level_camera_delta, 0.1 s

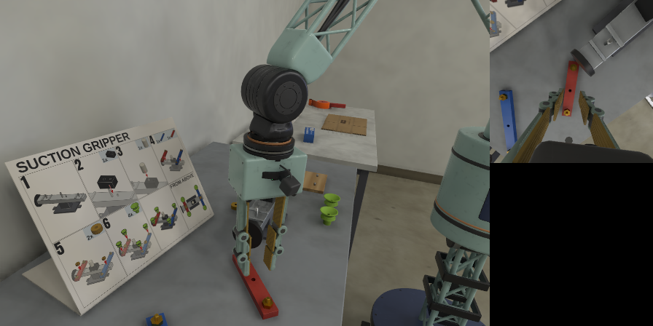R 53 431 536, 0 100 0, 93 0 36, 44. Base. Camera 500, 2 38 92, 100 -6 0

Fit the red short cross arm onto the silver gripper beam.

R499503500 B500500500
